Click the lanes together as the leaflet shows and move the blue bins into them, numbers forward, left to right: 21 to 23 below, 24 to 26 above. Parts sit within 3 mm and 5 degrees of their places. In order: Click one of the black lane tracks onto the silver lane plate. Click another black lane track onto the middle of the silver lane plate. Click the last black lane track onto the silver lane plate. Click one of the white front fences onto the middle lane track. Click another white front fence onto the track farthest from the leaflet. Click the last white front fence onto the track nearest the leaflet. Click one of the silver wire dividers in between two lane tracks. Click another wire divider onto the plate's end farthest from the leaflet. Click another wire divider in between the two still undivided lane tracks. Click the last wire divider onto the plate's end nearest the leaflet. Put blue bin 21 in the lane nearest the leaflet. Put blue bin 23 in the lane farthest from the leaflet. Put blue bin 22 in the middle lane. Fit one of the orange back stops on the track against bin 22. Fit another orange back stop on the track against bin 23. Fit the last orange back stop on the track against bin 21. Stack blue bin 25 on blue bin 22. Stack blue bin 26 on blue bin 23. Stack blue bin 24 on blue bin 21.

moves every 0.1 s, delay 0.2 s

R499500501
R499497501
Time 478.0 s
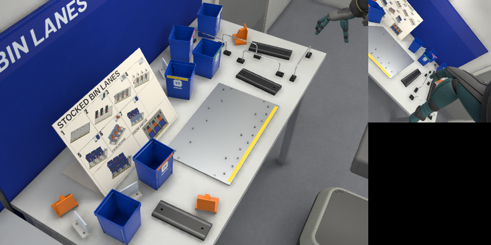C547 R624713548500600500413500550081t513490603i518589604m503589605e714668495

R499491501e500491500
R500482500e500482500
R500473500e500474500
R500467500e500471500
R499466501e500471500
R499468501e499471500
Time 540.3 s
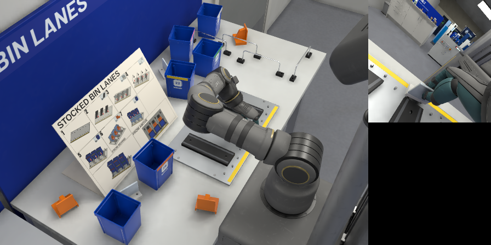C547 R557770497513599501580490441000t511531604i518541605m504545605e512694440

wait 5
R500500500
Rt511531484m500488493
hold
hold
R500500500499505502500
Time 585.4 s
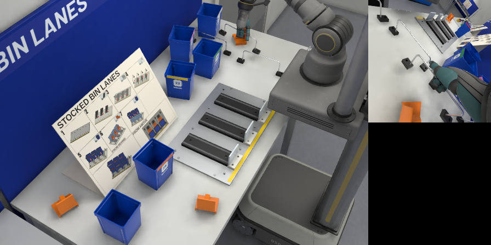C547 R561769628508597522456523413000t550582566i519544564m504542559e577676578

R496466486i500499496m500500496e501476481
R495458477i500499496m500501496e503468473
R492454465t499500500i500500496m500501496e505462464
R490455455i500500496e510459458
R487460446i500500496m500501496e515459455
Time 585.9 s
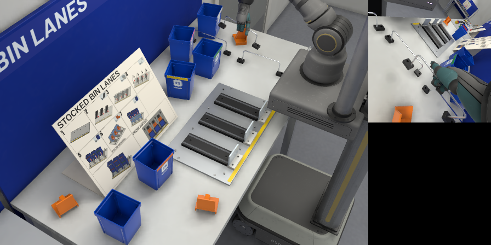C547 R560758623508597522456523413000t547584565i519543558m504542554e577669572

R486467439m500501496e520461454
R484474433499500500500i501500497e524464455
R484481430i501501497m500501496e527468458
R483487428m500501496e530473463
R483491427i500501497e532477468
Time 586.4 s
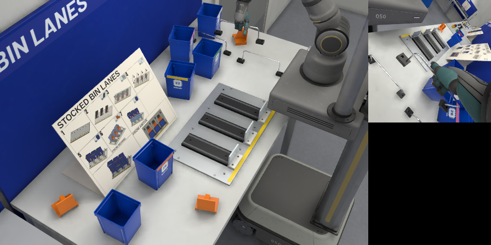C547 R554744601508597523455523414000t546584565i519543553m504540551e583652555

R483495427499501500500i500501497m500501496e532481474
R483497427i500501497e530485479
R484500427i500501497m500502496
R484503427i500501497m500502496
R483505427i500501497
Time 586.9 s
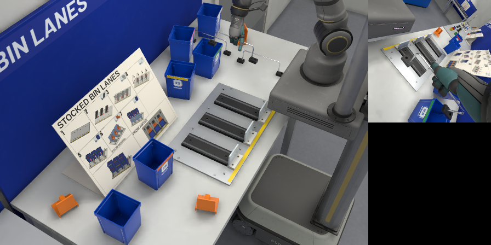C547 R547741572508597522455523414000t546584565i519542551m504539547e595643542

R483508428i500501497
R483510429i500501497
R484513429i500501497
R484515429i500501497
R484518429
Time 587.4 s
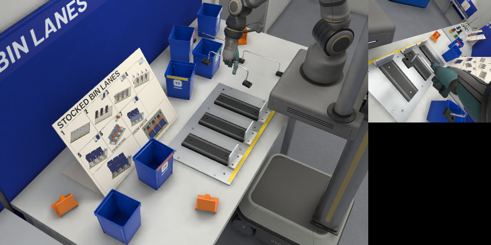C547 R540744543508597522455523414000t546584565i519540549m504538545e601641536

R484521431499501501500e480510474
R484526434e477514471
R486531440
R487536448
R490538458
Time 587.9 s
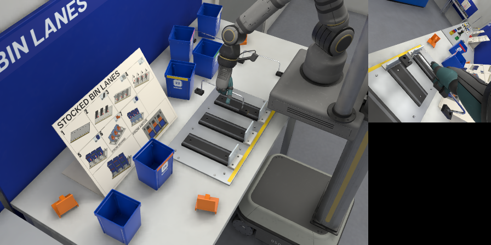C547 R533752515508597522454523414000t546584565i519539547m504538545e595644528

R492538470
R495532481
R497524491
R498516496
R499511499
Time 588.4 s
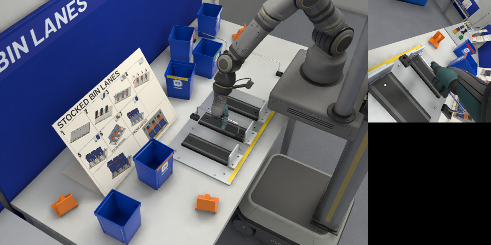C547 R530767500508597522454523414000t546584565i519539547m504538545e584652519

R500509500
R500508501
R500508502
R500507502
R500507501
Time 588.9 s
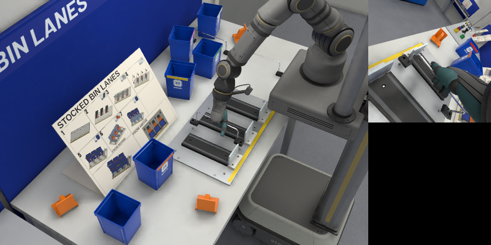C547 R530771499508597522454523414000t546584565i519539547m504538545e580655519

R500505501
R500505501
R500504501
hold
hold
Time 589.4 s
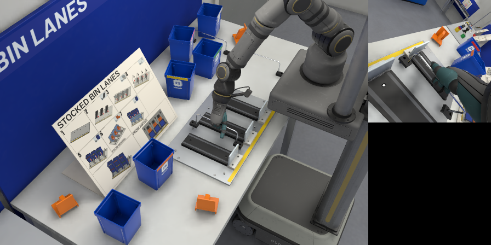C547 R530774499508597521454522414000t546584565i519539547m504538545e578656519

hold
R500500501
hold
hold
hold
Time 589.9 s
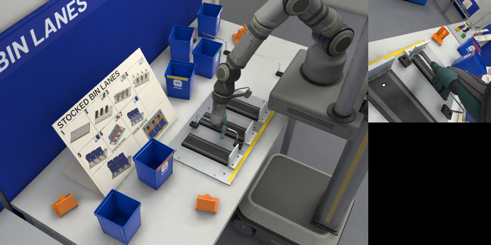C547 R529775499507597522454522414000t546584565i519539547m504538545e577657519

hold
R501499501
R501499502
hold
hold
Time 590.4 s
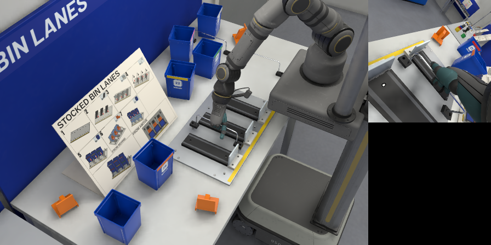C547 R529775499507597521454522414000t546584565i519539547m504538545e577657519

hold
R500501501
R501502500499499499500
R501504500
R501504500499498499500e497504496
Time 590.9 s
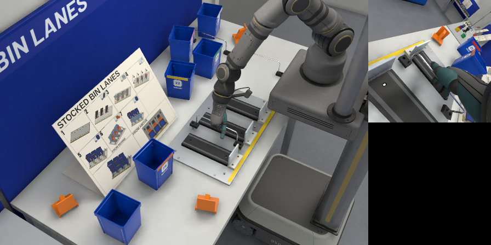C547 R530775500508597521454522414000t546584565i519539547m504538545e577657519

R501505501
R500505501
R500506501
R500507501
R500508500
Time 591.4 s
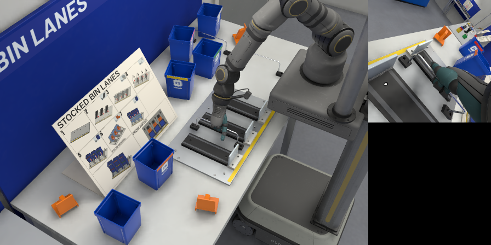C547 R530777499508597521456522413000t546584565i519539547m504538545e576658518

R499509499
hold
hold
Rt501500500
Rt504499501
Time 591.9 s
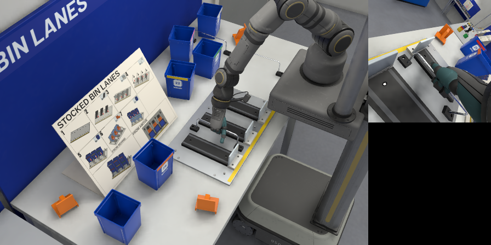C547 R530780499508598521456522413000t546584565i519539547m504538545e574661518

R501501501t506497501
Rt507496502
R501500501t504498501i501500500m501500500
R502498502i500500516m500499517
R502496503t503498501i500514535m500512539
R503494505i500526538m499529546
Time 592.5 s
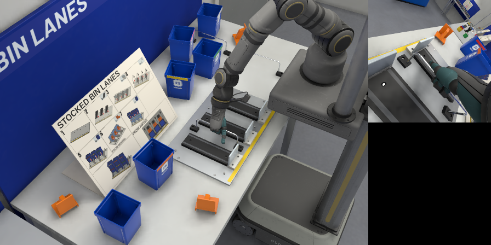C547 R529780499508598520455522413000t551582567i519539547m505537545e574661518

R502493506t503498500i500528527m500531533
R503493506i501518510
R502494505i500510503m500513504
R502495504
R501495503t502498501
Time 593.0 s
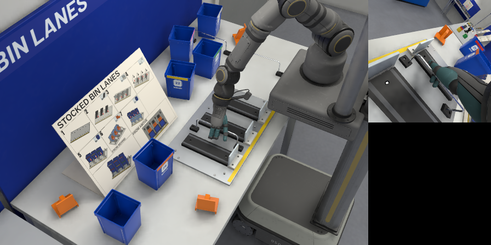C547 R530778500508597521455522413000t553581566i519564587m504565592e575659519

R500495502m500502500
R500493500
R499488498
R498481495t499501500
R497473494
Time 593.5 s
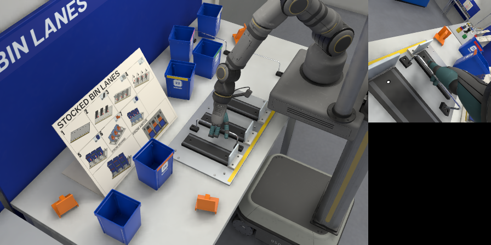C547 R531776501508597521456522413000t555579567i519568588m504570593e576658519

R497466496500502500500
R497458501500504500500
R494457512500512500500
R489461524500521500500
R486470535499531501500
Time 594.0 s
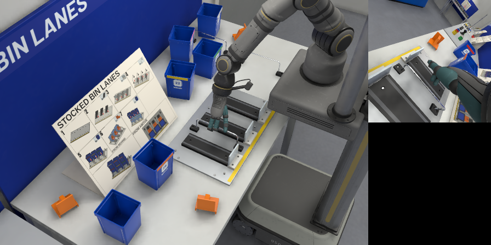C547 R529764499508598521453522414000t554580567i519568588m504571593e583652519

R483477542499536501500
R484482547499539501500e512492504
R485485550499540501500
R486486551499540501500
R487487553500540502500
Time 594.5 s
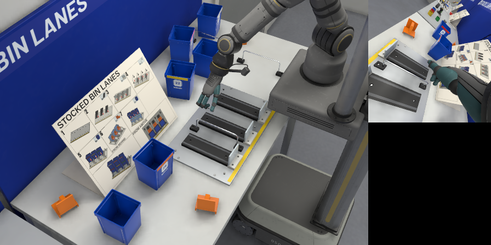C547 R524753513515598514421521442000t554580567i519568588m504571593e591647522

R488489554500539502500
R489490555500539502500
R491491557500540502500
R491492558501540501500e493509482
R493494559501540501500e489513478
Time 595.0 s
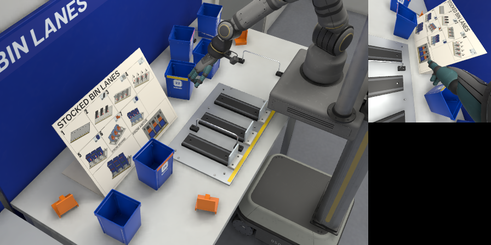C547 R519748534518598504402519491000t554580567i519568588m504571593e593645522

R494495560501540501500e483518476
R495497560501540502500
R496499562502540502500
R497501562502539501500
R499502563502539501500
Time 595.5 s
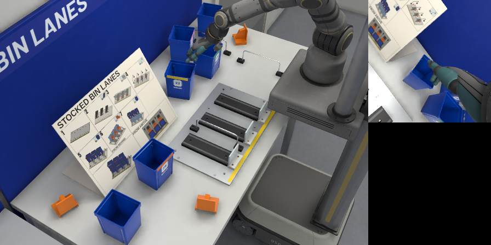C547 R517746557516598494412517545000t554580567i519568588m504571593e588650515

R500504563502539501500
R502505563502540501500
R504507563502540501500
R505508563502540501500e462546511
R507510563502540501500
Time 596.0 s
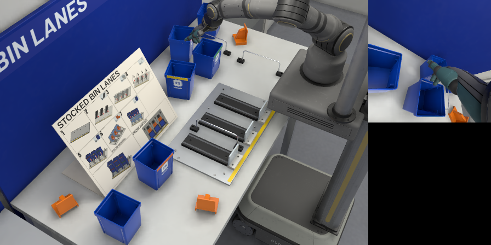C547 R517747582510599489449515584000t554580567i519568588m504571593e575663511

R508511563502540500500
R510512562502540500500
R512513561502539500500
R513515559502539500500
R515518556502538500500
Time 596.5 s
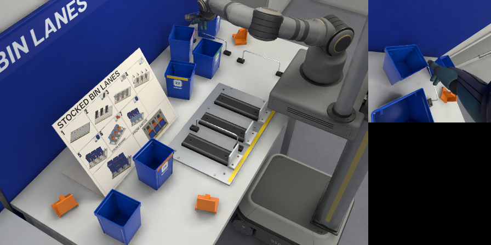C547 R519752606504599487501513599000t554580567i519568588m504571593e560681520

R514524548502533500500
R512531536501525500500e494535540
R508530523501516500500
R504521511
R502510504
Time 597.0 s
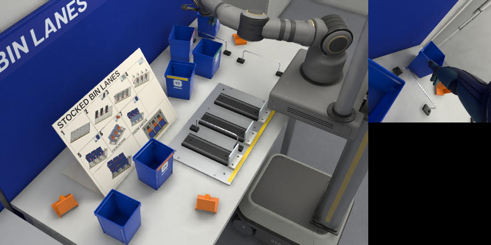C547 R524761626499599489545511589000t554580567i519568588m504571593e555695539

R501503501
hold
hold
R500509499
R499519498
R499529497
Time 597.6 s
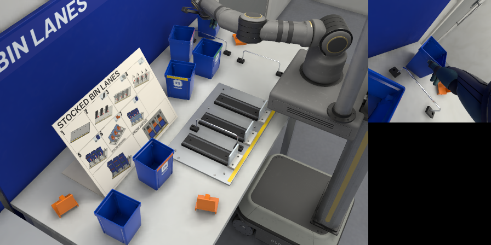C547 R525765628498599489549510587000t554580567i519568588m504571593e554700542

R499532497
R499530497
R500525497
R500516499
hold
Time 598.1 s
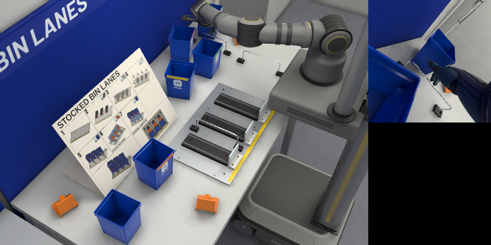C547 R525774626498599489549510587000t554580567i519568588m504571593e554705542

hold
hold
hold
R500500500i500493497m500493497
R500501500i500489494m500488493
Rm500488493
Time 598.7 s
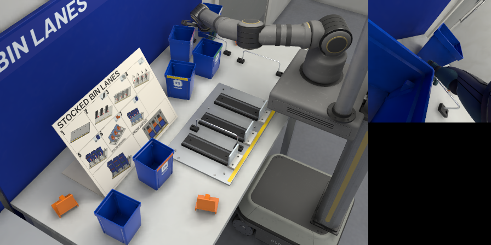C547 R524778626498599489549510587000t554580567i519568588m504571593e554707543

R501502500i500491493m500489492
R501502500500501500500i500492492m500491492
R501501500i500493492m500492491
R500494500i500494492m500493491
R500485501i500495492m500494491
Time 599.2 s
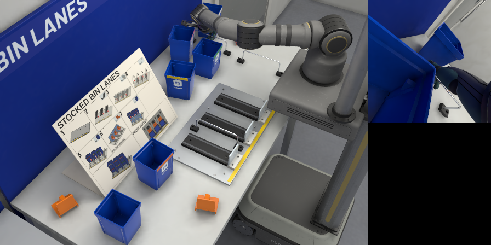C547 R525779626498599489549510586000t554580567i519554579m504555583e554707543

R500473501i500495491m500494490
R500462501i500497495m500494490
R501450500i500501503m500495490e500475493
R500440500i500501502m500496492e501473493
R501435500i500500499m500500499e502472494
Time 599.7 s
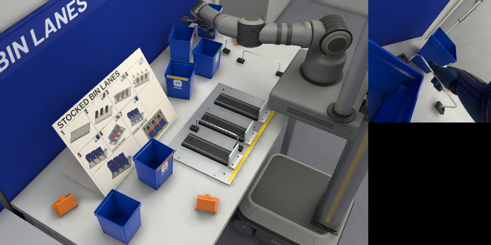C547 R524773626498599489550510586000t554580567i519546567m504545568e554703542

R501434501t498501500i500499498m500500499e504471496
R501439501t497502499i500499497m500500498e504474499
R501448500t496502499i500498496
R501465500t496502499m500500496
R500481500t496502499i500499496m500500497
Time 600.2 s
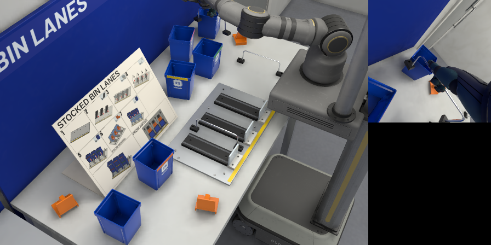C547 R524748626498599490550510586000t553581567i519546567m504542562e555692540

Rt496501499i500499496m500500496
Ri500499496m500500496
Rt498501500i500499496m500500496
Rt499501500i500499496m500500496
Ri500500496m500501496 B499502500
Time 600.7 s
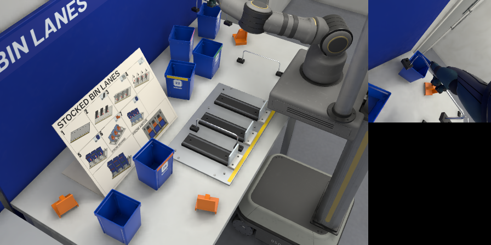C547 R524739626498599489550510586000t547583565i519544561m504542557e556689540

Rt499500500i500500496 B496510500
Ri500500497m500501496 B490521500
Ri500500497 B485532501
Ri501500497m500501496 B481542501
Ri501500497m500501496 B477550501
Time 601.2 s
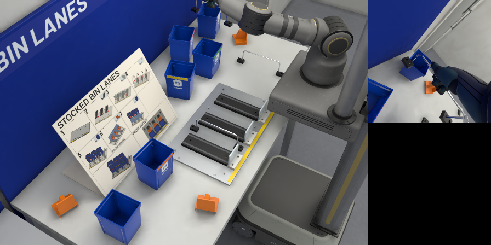C547 R524740622498599489550511586000t546584565i519543555m504542553e555689536

Ri500501497m500501496 B474556500
Ri500501497m500501496 B472560501
R501499500i500501497m500501496 B472562501
Ri500501497 B472562501
Ri500501497m500502496 B473559501
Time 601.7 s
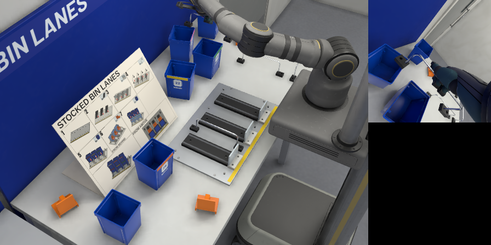C547 R521739593498599489549510586000t546584565i519542553m504540549e552689507

Ri500501497m500502496 B475554501
Ri500501497 B478547501
Ri500501497 B482539500
Ri500501497 B487529500
Ri501501497 B492517500
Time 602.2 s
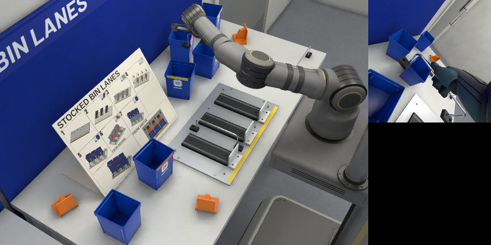C547 R517739560498599490549510587000t546584565i519541550m504538545e549688475

Ri501501497
hold
hold
hold
hold
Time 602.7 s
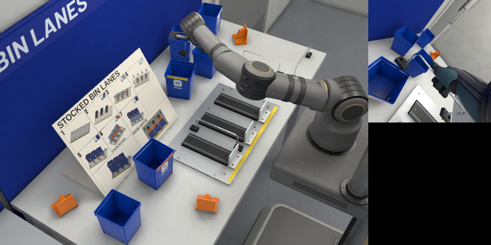C547 R516739552498599489549510586000t546584565i520540548m504538545e548688466

hold
R504501501
R508502500
R517506499
R526510498
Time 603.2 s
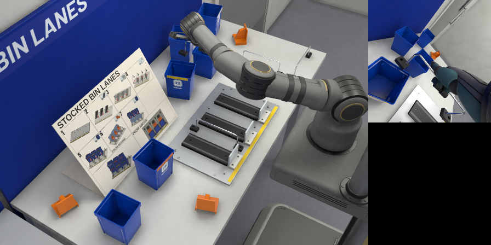C547 R516740552498599489549510586000t546584565i520539548m504538545e548688466

R537515497
R546518495500499500500
R554522493
R558525492e504494479
R558530491
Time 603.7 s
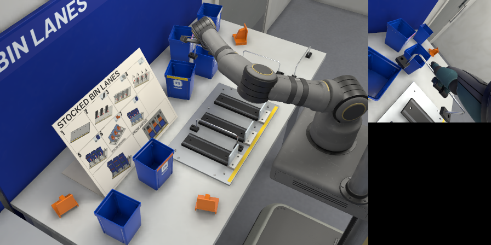C547 R526744551498599489549510587000t546584565i520539547m504538545e548686460

R555533491
R549537492
R541540493500499499500
R530538495
R521534496
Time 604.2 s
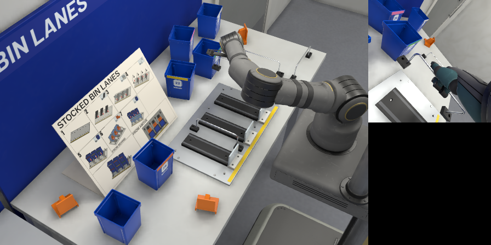C547 R548756547497599489548511587000t546584565i520539547m504538545e550684453

R512526497
R507518498e497509503
R503512500
R501510501
R500509501
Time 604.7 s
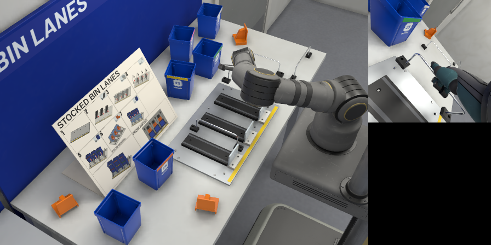C547 R557769545498599489548510587000t546584565i520539547m504538545e549685455

R500509501
R500508500
R500507500
R500506500
R500505501
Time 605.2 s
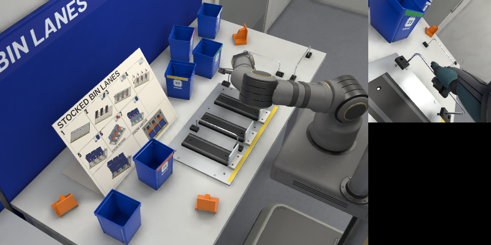C547 R557773545498599489548510587000t546584565i520539547m504538545e548688456

R500505501
R500504501
hold
hold
hold
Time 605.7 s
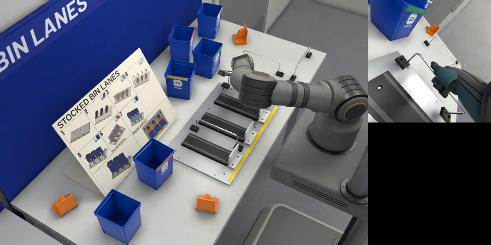C547 R557775545498599489548510587000t546584565i520539547m504538545e548689457

hold
hold
R500500500
hold
hold
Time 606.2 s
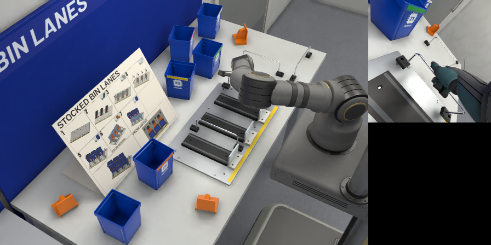C547 R557775545498599489548510587000t546584565i520539547m504538545e548689457

R500502500
R499503500499499500500
R499504501499498499500
R499504501
R499505501
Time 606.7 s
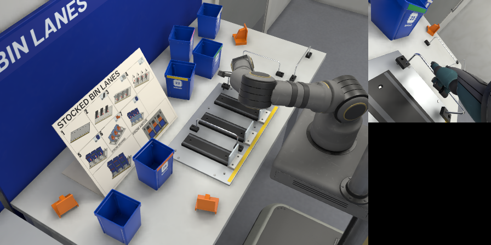C547 R557776545498599489547510587000t546584565i520539547m504538545e548689457

R499506501
R500507500
R500508501
R501509501
R502509503t501500500
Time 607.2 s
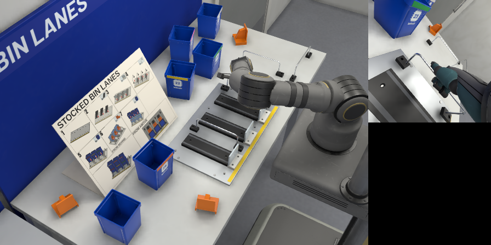C547 R557778545499599488546511588000t546584565i520539547m504538545e548690458

R502509502t503499501
Rt506498501
Rt507496502
Rt506497502
hold
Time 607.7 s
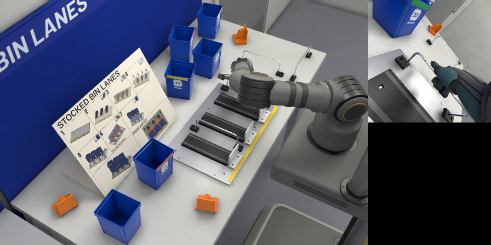C547 R557779546498599490546510588000t549584565i520539547m504538545e547691459

hold
R500503498
R499500497
R499497497t500499501
R500494499
R501492500
R501491501
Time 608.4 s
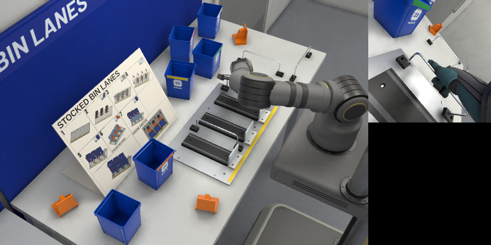C547 R556779545499599489546510588000t554581566i520539547m504538545e548691458

R500492501t499500500
R500494500t498501500
Rt497501500
R500498500t497502499
hold
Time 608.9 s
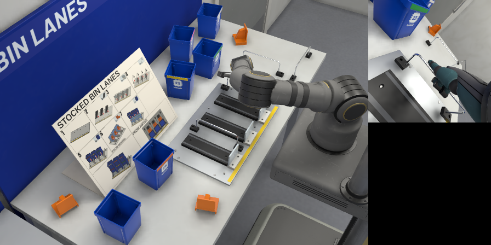C547 R557776545499599489546511588000t553581567i520539547m504538545e548689457

Rt497501499
hold
Rt497501500
Rt497501500
hold
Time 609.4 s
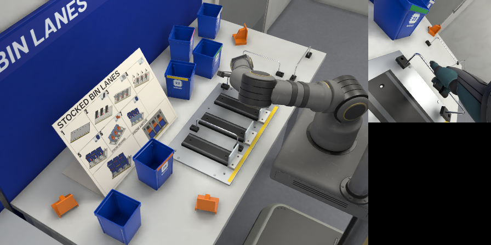C547 R557775545499599488546511588000t549583566i520539547m504538545e548689457

hold
hold
hold
hold
hold
